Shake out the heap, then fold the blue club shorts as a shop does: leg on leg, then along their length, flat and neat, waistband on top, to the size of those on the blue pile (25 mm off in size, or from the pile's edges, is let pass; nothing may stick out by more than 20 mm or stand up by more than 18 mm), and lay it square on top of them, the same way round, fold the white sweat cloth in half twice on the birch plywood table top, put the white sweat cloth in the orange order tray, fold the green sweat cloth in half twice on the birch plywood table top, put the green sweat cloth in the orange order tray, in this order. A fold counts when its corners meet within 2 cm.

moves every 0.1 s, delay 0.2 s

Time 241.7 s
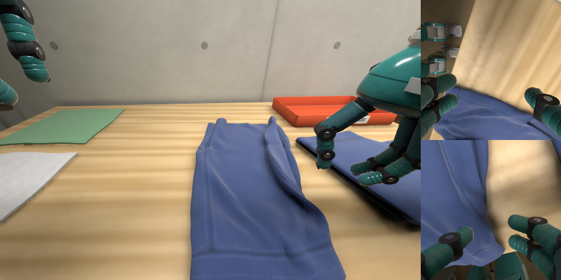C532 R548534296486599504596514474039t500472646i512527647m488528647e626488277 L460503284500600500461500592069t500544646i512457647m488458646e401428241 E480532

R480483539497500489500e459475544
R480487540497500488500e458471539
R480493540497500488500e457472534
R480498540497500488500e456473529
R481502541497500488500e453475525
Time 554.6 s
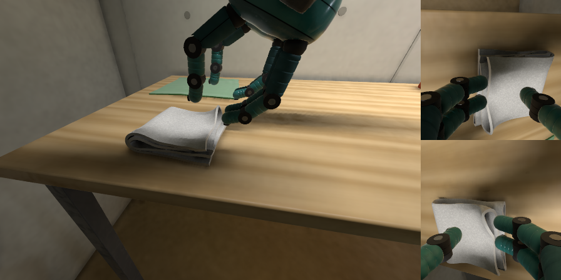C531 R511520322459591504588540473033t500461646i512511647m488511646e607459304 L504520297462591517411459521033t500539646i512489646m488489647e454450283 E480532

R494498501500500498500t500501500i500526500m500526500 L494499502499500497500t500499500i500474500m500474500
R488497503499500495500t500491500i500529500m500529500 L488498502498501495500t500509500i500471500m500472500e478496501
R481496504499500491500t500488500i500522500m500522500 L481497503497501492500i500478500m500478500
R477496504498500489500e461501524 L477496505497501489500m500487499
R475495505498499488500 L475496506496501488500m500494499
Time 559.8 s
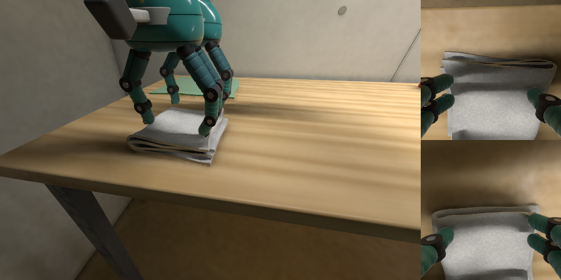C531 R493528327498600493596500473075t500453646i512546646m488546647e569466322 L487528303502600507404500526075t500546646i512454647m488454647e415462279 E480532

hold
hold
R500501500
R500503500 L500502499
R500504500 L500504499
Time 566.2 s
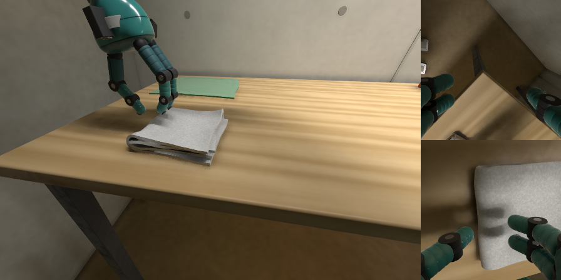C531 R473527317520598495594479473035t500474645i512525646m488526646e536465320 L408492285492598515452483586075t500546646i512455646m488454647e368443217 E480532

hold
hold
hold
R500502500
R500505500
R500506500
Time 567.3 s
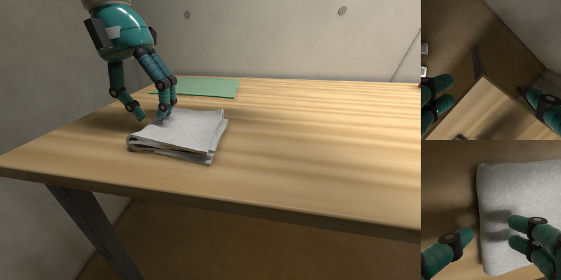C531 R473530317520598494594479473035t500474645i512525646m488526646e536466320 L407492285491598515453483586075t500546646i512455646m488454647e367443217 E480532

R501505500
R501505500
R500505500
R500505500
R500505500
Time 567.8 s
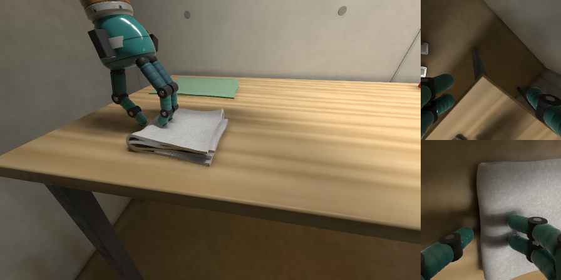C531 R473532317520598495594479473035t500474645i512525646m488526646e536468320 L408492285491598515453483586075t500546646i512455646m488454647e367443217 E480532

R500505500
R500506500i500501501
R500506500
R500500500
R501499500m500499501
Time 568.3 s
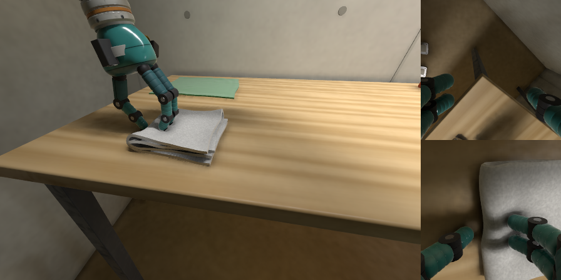C531 R473535317520598495594479473035t500474645i512525646m488526646e536469320 L408492285491598515453483586075t500546646i512455646m488454647e367443217 E480532

hold
hold
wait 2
Rt500504500i500495500m500494499
hold
Rt500504500i500495500m500494500
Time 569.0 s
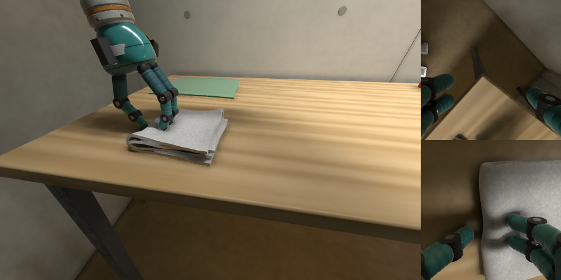C531 R473534317520598494594479473033t500474645i512524647m488525647e536469320 L407492285491598515453483586075t500546646i512455646m488454647e367443217 E480532

Rt500504500i500495500m500495500
Rt500504500i500495500m500495500
Rt500504501i500495500m500494500
Rt500504501i500494500m500494500
Rt500505500m500493499
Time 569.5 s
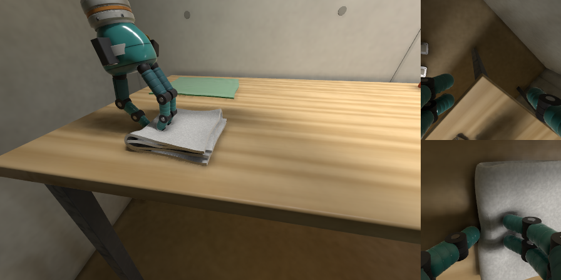C531 R473534317520598494594479473022t500481645i512520647m488520647e536469320 L407492285491598515453483586075t500546646i512455646m488454647e367443217 E480532

Rt500506499i500494499m500493499
Rt500506499i500493499m500493499
Rt500506499i500493499m500498499
Rt500506500i500493499m500498499
Rt500506500i500498499
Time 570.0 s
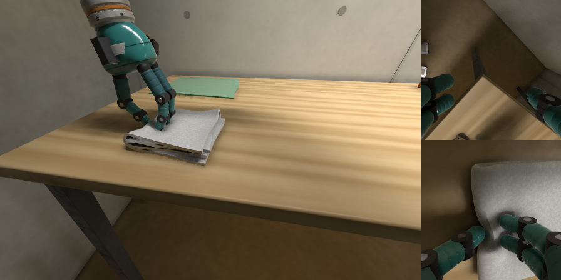C531 R473534317520598494594479473013t500486646i512516648m488517648e536469320 L407492285491598515453483586075t500546646i512455646m488454647e367443217 E480532

R499501500t500502499i500496499m500497499
Rt500514493i500486495m500486496
Rt500524486i500476490m500477491
Rt500529482i500472487m500474488
hold
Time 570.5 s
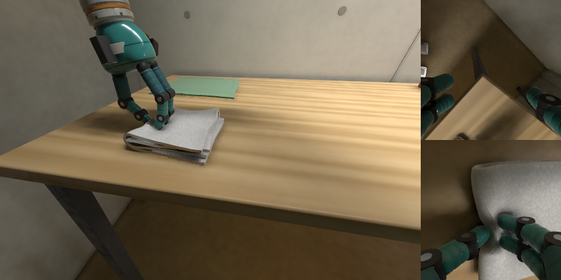C531 R473534317520598495594479473005t500491645i512513647m488513646e536468320 L408492285491598515453483586075t500546646i512455646m488454647e367443217 E480532

Ri500475488
R500499500500500500500
R501495500
R502491500i500476488
R504485500
R505479499500499501500
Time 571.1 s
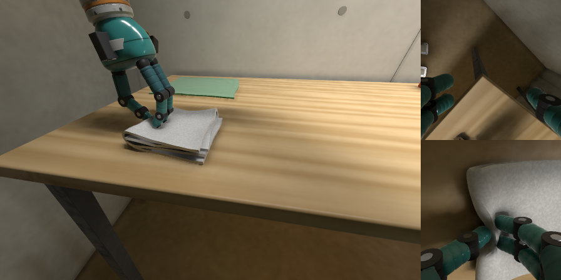C531 R474531317520598494594479473003t500492644i512512646m488512646e536467320 L407492285491598515453483586075t500546646i512455646m488454647e367443217 E480532

R507475499
R510474499500500502500
R513475498501501504500
R515475498501502504500
R516476498501501504500
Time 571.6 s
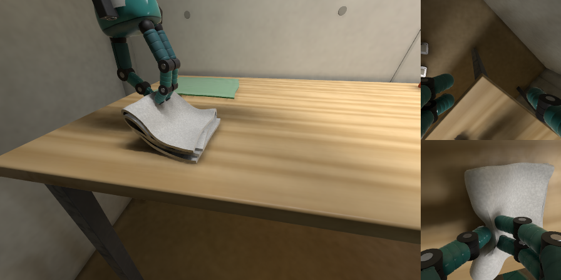C531 R479517316516599496595484473003t500491644i512511646m488512646e544460322 L408492285491598515453483586075t500546646i512455646m488454647e367443217 E480532

R516477498501501504500
R517478498501502504500
R517478499501503504500
R517478499501504504500
R517478500501505504500
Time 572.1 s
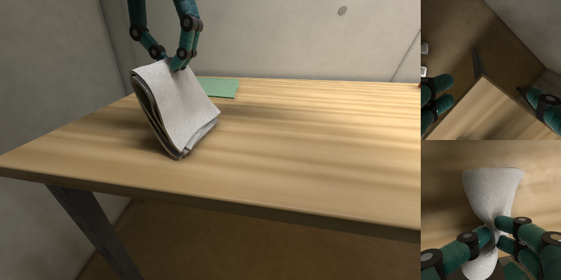C531 R487506315508600498595491469003t500491644i512511646m488512646e557454322 L408492285491598515453483586075t500546646i512455646m488454647e367443217 E480532

R519478501501505505500
R519479502501505505500
R518482502502505504500
R515485502501504503500
R511489502501503502500
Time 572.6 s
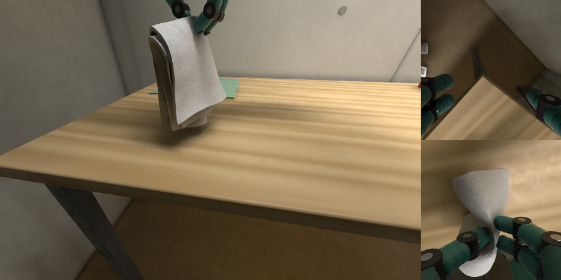C531 R497495316499600501592501461003t500491645i512511646m488511645e571449320 L408492285491598515453483586075t500546646i512455646m488454647e367443217 E480532

R508493502500502502500
R504496501500501501500
hold
hold
hold
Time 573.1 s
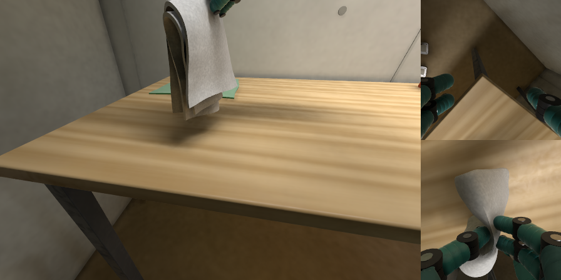C531 R500491316497600501591504458003t500491645i512510646m488511645e576447318 L407492285491598515453483586075t500546646i512455646m488454647e367443217 E480532

hold
hold
hold
hold
hold
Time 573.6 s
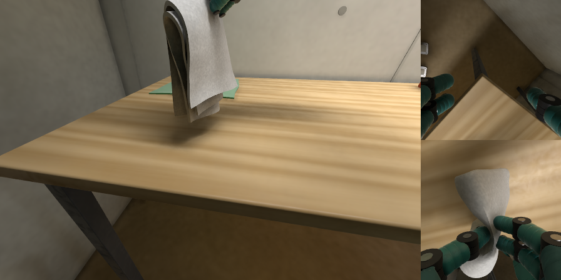C531 R500491316497600501591503458003t500491645i512510646m488511645e575447318 L407492285491598515453483586075t500546646i512455646m488454647e367443217 E480532

hold
hold
hold
hold
hold
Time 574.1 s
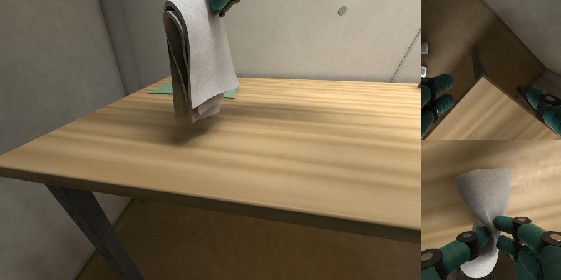C531 R500491316497600501591503458003t500491645i512510646m488511645e575447318 L408492285491598515453483586075t500546646i512455646m488454647e367443217 E480532

hold
hold
hold
hold
hold
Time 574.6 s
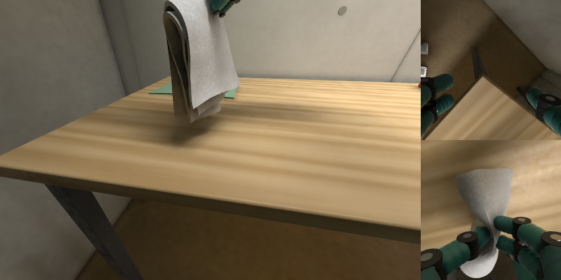C531 R500491316497600501591503458003t500491645i512510646m488511645e575447318 L407492285491598515453483586075t500546646i512455646m488454647e367443217 E480532

hold
hold
hold
hold
hold
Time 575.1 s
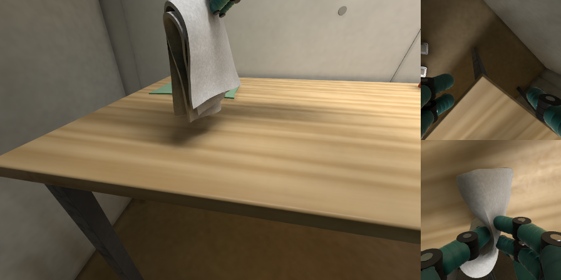C531 R500491316497600501591503458003t500491645i512510646m488511645e575447318 L407492285491598515453483586075t500546646i512455646m488454647e367443217 E480532

hold
hold
hold
hold
hold
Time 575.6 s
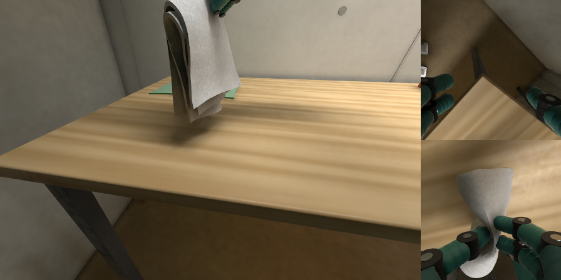C531 R500491316497600501591503458003t500491645i512510646m488511645e575447318 L407492285491598515453483586075t500546646i512455646m488454647e367443217 E480532

R502499503501497500500 L501500503t500509500i500492500m500492500
R504498507502493499500 L503500506500499499500t500517500i500483500m500484500
R505498512503489499500 L505500509500499498500t500517500i500484500m500484500
R506497515504485499500 L506499511501499497500
R507497517504483499500 L507499513501498497500
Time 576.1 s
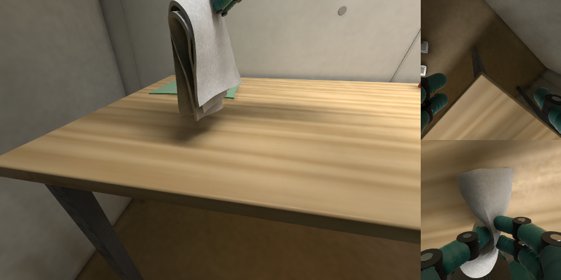C531 R502491319498600504594504467003t500491645i512511646m488511645e576447318 L409492287493599515452483586103t500560646i512441647m488441647e368443220 E480532

R507497518505482499500 L507499514500498497500t500501500
R507498520505481498500 L507499514500498497500
R507498521505481498500e505498498 L507499514501498497500
R507497520505481498500e507496497 L507499514501498498500
R507496520505481499500 L508499514501498498500
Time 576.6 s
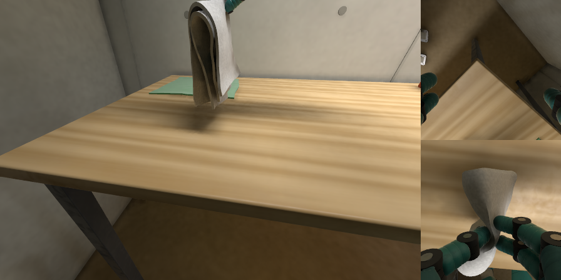C531 R506489331498599512600501504002t500492644i512510646m488511645e580448317 L413491295498599516447486584110t500564646i512438647m488437647e369445226 E480532

R507497521505481499500 L507499514501498497500
R506499522505481498500 L506500514500498497500
R506498523505481498500 L507499514500498497500
R506498522505481498500 L507499514501498497500
R506498522505481499500 L508499514501499497500
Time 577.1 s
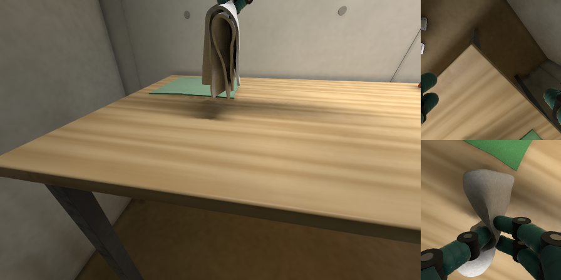C531 R509488342496598519593497536001t500492644i512510646m488510645e583448316 L417491302502599516444488582110t500564646i512438647m488437647e371446234 E480532

R505498523505481499500 L508499514501499497500
R505499523506481497500 L508499515501498497500
R505499524507482496500 L507499515501498497500
R504499524507483495500 L507499514500498497500
R504498525508483494500 L507499514500498497500
